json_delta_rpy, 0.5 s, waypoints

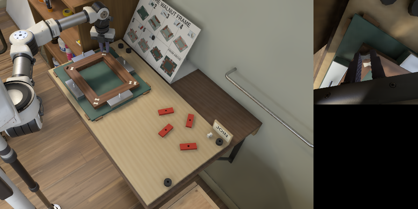R 724 384 63, -1 -1 -100, 73 -68 0, 18. Base. Camera 260 -658 1028, 39 49 -78, 82 -58 5

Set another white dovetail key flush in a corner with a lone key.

{"arm": {"position": {"x": 0.3, "y": -0.3, "z": 0.4}, "rotation": {"roll": 0.0, "pitch": -0.1, "yaw": 0.0}, "grip": 0.31}, "base": {"forward": -0.4, "left": 0.0, "turn_left": 0.0}}
